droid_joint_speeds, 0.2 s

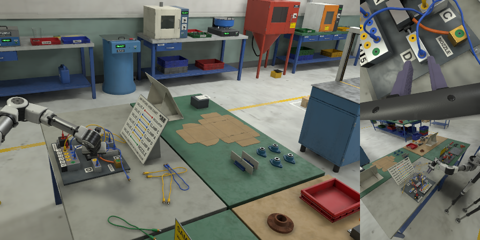R joints -75 100 104 114 -59 -93 -120, 687 295 143, 12 63 -77, 98 -19 0, 26. Torso joints 683. Base. Camera 550 -1113 1003, 35 83 -43, 93 -36 5

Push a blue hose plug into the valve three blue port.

[0.01, -0.12, -0.22, -0.31, -0.37, 0.09, 0.25, 0.76, 0.000, 0.000, 0.000, 0.00]
